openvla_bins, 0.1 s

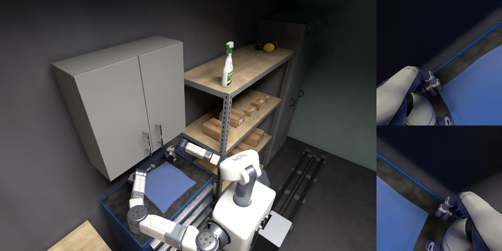R -133 256 1678, -3 80 60, -75 -41 52, 46, tips 15 16 124, 21 78 125, 4 77 125, -12 78 122, -27 80 109. L -335 399 1482, 8 78 62, 70 40 -59, 46, tips 15 -16 124, 21 -77 125, 4 -77 125, -13 -78 122, -27 -80 109. Base. Camera 1252, -2 -81 -59

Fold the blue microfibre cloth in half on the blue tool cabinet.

121 127 129 127 131 127 123 128 128 128 128 128 128 128 128 128 128 128 128 128 128 128 120 125 134 125 125 129 122 128 128 128 128 128 128 128 128 128 128 128 128 128 128 128 128 128 128
